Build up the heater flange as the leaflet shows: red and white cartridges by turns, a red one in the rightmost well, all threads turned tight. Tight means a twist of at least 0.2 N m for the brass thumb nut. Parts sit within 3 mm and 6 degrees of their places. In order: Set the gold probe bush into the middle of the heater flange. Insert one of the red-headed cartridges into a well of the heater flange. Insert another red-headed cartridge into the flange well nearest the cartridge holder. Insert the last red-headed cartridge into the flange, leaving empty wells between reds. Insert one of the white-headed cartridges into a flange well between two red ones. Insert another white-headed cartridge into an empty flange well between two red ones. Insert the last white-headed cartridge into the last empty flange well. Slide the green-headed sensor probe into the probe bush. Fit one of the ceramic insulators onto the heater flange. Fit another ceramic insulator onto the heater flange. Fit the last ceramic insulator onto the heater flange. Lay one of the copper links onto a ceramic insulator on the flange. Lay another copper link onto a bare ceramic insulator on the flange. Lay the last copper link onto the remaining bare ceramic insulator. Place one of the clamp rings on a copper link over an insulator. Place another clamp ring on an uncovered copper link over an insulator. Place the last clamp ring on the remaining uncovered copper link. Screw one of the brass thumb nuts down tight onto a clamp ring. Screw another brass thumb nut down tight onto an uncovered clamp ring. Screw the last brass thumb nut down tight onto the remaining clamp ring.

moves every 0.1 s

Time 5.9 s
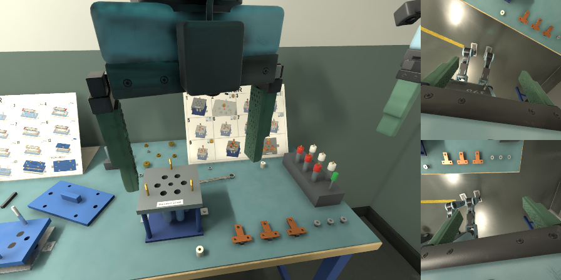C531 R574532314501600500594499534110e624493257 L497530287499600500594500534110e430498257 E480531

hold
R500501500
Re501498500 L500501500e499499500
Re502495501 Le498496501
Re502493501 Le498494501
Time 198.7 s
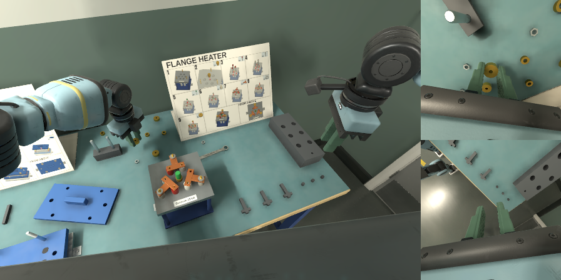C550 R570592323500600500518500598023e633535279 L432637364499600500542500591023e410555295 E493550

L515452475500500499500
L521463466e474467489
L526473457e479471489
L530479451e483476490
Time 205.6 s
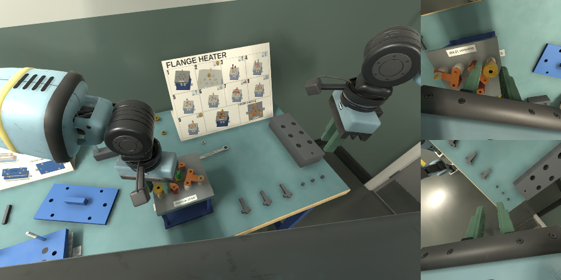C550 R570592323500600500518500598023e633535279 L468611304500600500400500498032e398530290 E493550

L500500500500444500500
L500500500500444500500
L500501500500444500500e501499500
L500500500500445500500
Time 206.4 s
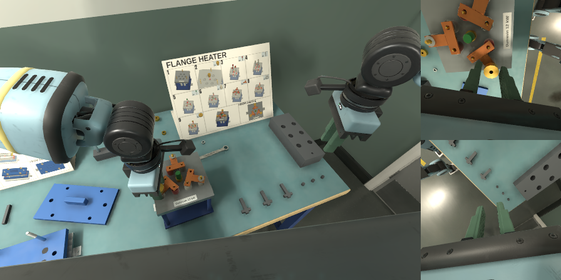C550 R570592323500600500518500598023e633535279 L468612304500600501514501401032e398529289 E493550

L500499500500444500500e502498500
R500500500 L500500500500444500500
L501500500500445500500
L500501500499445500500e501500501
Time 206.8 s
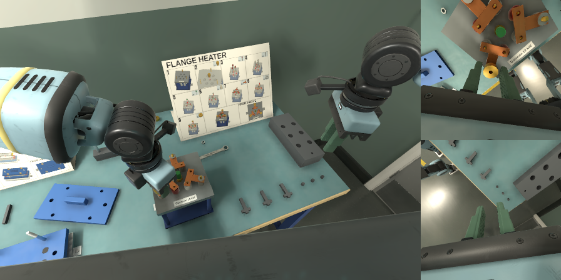C550 R570592323500600500518500598023e633535280 L469612304500600501584501445032e398530290 E493550

L500501500500444500500
L500500500500444500500
L500499500500445500500e501498500
L499500500500444500500
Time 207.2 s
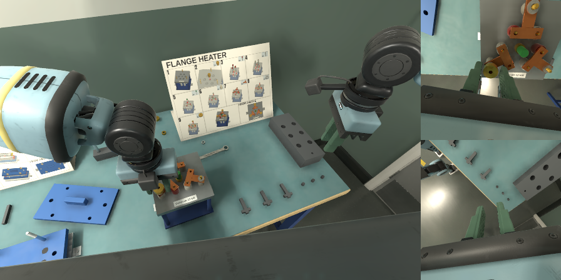C550 R570592323500600500518500598023e633535279 L469611304499600500597501526032e398529290 E493550

L500500500500444500500
L500500500500444500500e500499500
L500500500500449500500
L500500500500468500500
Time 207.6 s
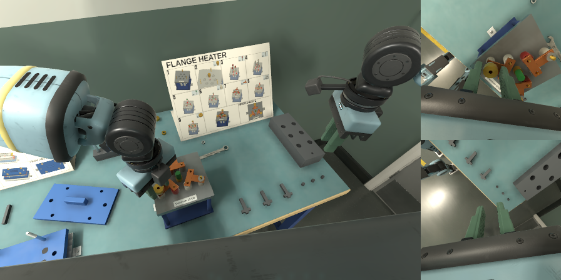C550 R570592323500600500518500598023e633535279 L469611304499600500551501586032e398529290 E493550

hold
L500500500500498500500
hold
hold
L500500500500501500468
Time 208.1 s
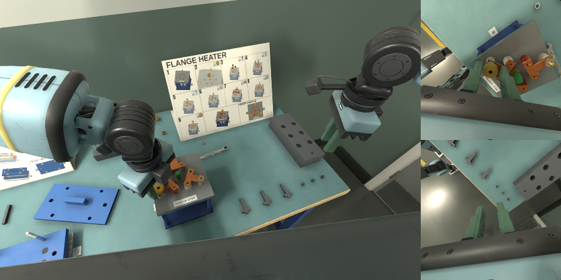C550 R570592323500600500518500598023e633535279 L468611304499600500547501588032e398529290 E493550

hold
hold
hold
L500500501500504500500
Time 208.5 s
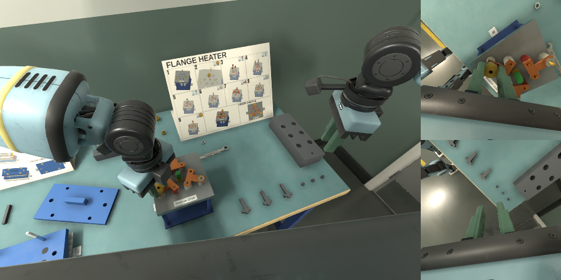C550 R570592323500600500518500598023e633535279 L468611304499600500547501588023e398529290 E493550

L500500501500523500500
L500500501500544500500e501498500
L500500501500554500500
L500500501500555500500
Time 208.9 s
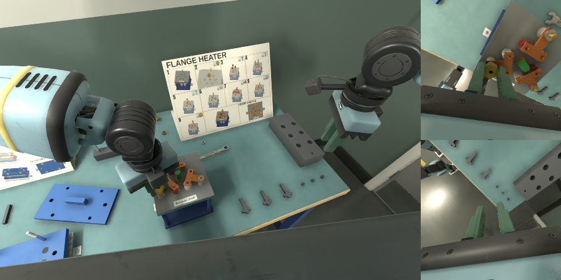C550 R570592323500600500518500598023e633535280 L468612304499600500587501550023e398529290 E493550

L500500501500556500500e500500500
L500500501500556500500
L500500501500556500500e501499500
L500500501500556500500
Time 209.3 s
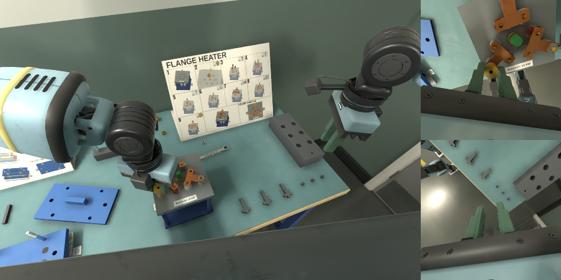C550 R570592323500600500518500598023e633535280 L468612304499600501595501468023e398529290 E493550

L500500501500556500500
L500500501500556500500e500499500
L500500501500556500500
L500500500500556500500
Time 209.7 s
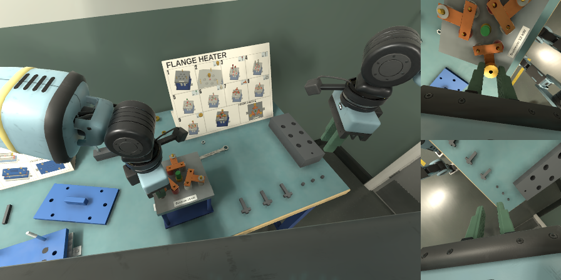C550 R570592323500600500517500598023e633535280 L468612304500600501539501408023e398529290 E493550

L500500500500556500500e501499500
L500500501500555500500
L500500501500555500500
L500500501500555500500e500500500
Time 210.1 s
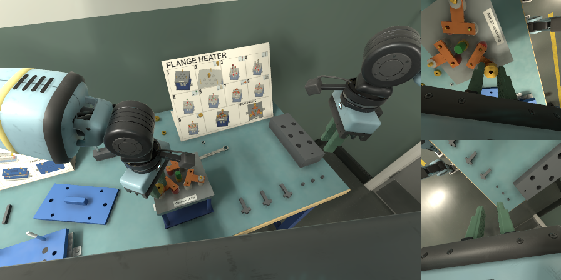C550 R570592323500600500518500598023e633535280 L468612304500600501457501410023e398530290 E493550

L500500501500556500500
L500500501500557500500
L500500501500556500500e501499500
L500500501500556500500
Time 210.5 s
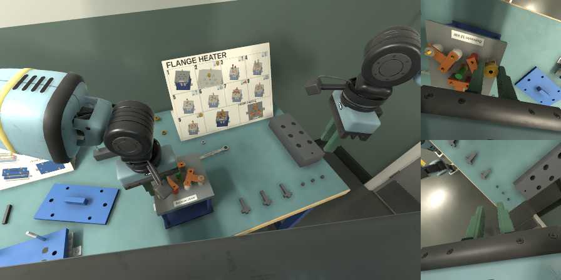C550 R570592323500600500518500598023e633535280 L469612304500600500404500472023e398530290 E493550

L500500501500555500500
L500500501500556500500e500500500
L500500501500556500500
L500500501500557500500e502499501
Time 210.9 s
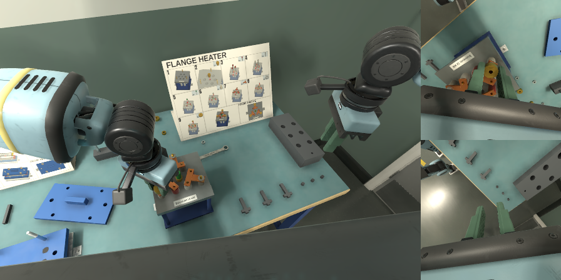C550 R570592323500600500518500598023e633535280 L468612304500600500410500544023e398530290 E493550

L500500501500556500500
L500500501500551500500
L500500501500532500500
L500500501500511500500
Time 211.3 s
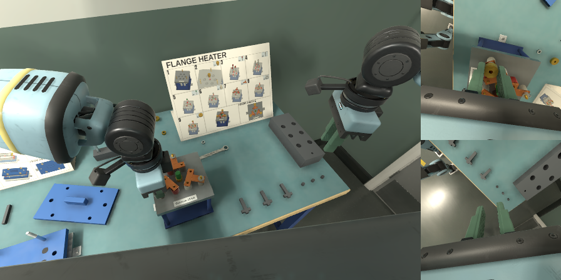C550 R570592323500600500518500598023e633535280 L468612304500600500469500595023e398531290 E493550

L500500501500502500500
hold
L500500501500500500510
L500500501500499500509
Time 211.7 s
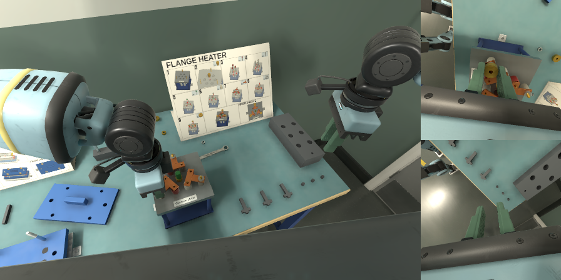C550 R570592323500600500518500598023e633535280 L468612304499600500472500596024e398531290 E493550

hold
hold
L500500499500496500500e502496500
L500500499500477500500e502496500
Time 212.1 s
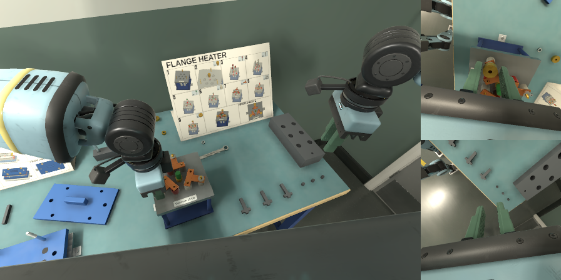C550 R570592323500600500518500598023e633535279 L468612304500600500470500595032e398530290 E493550

L500500500500456500500
L500501500500446500500
L500500500500444500500e501499500
L500500500500445500500
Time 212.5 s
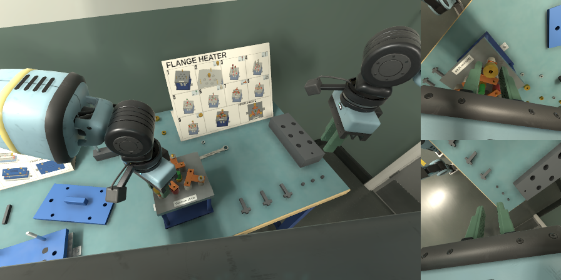C550 R570592323500600500518500598023e633535280 L469612304500600500418500557032e398530290 E493550

L500500500500445501500
L500500500500444501500e501499500
L500500500500444500500
L500500500500444500500e500498500
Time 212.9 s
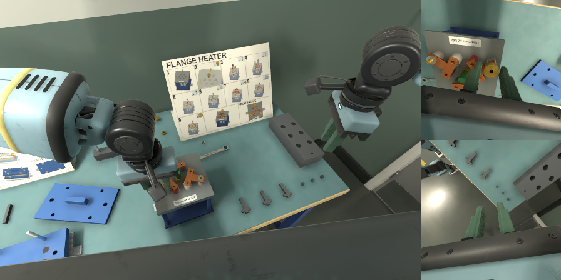C550 R570592323500600500518500598023e632535280 L468612304500600500403500477032e398530290 E493550

L500501500500444500500
L500499500500445500500
L500499500500444500500e500498499
L500500500500444500500
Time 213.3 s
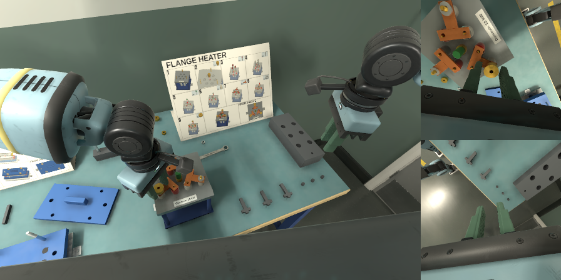C550 R570592323500600500518500598023e633535279 L468612304500600500452500412032e398530289 E493550

L500500500500444500500e501498500
L500501499500444500500
L500500500500445500500
L500500500500444500500e500498500
